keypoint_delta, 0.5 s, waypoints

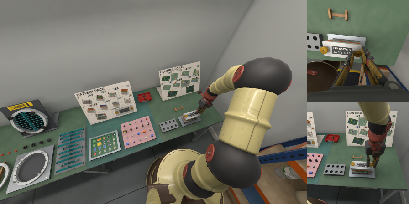R 377 815 450, 0 100 0, 89 0 46, 23. Base. Camera 932, 0 83 55, 100 0 0

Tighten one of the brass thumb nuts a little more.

R500499499520499514482499488 B500500500
